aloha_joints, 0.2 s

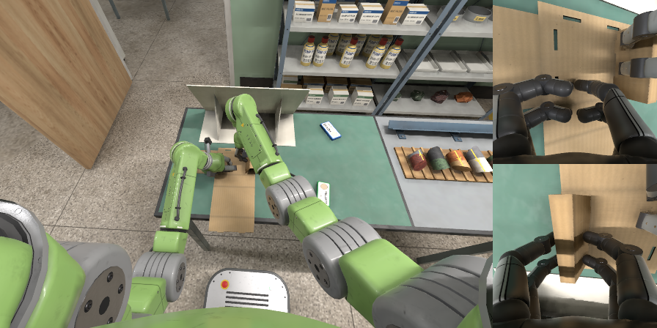R joints -27 36 11 54 127 129 67, 574 24 895, 1 -13 -99, -4 99 -13, 29, tips 18 -27 146, 18 18 145, -18 18 145, -18 -27 146. L joints 1 -23 51 74 49 -93 122, 527 118 873, 39 -35 -85, 1 -93 38, 1, tips 1 6 146, 18 -11 108, -18 -11 108, -18 11 108. Torso joints 764. Base. Head 4 58. Camera 99 7 1597, 53 4 -85, 7 -100 0
[0.017, -0.406, 0.887, 1.287, 0.854, -1.626, 2.127, 0.01, 0.001, 0.006, 0.146, 0.018, -0.011, 0.108, -0.018, -0.011, 0.108, -0.018, 0.011, 0.108, -0.473, 0.631, 0.184, 0.934, 2.212, 2.255, 1.165, 0.23, 0.018, -0.027, 0.146, 0.018, 0.018, 0.145, -0.018, 0.018, 0.145, -0.018, -0.027, 0.146, 0.764, 0.000, 0.000, 0.000, 0.071, 1.014]

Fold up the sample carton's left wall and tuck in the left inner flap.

[0.011, -0.398, 0.871, 1.273, 0.843, -1.611, 2.121, 0.04, 0.000, 0.009, 0.148, 0.018, -0.011, 0.108, -0.018, -0.011, 0.108, -0.018, 0.011, 0.108, -0.467, 0.626, 0.185, 0.939, 2.219, 2.253, 1.162, 0.00, 0.018, -0.006, 0.138, 0.018, -0.009, 0.132, -0.018, -0.009, 0.132, -0.018, 0.004, 0.134, 0.764, 0.000, 0.000, -0.001, 0.071, 1.013]
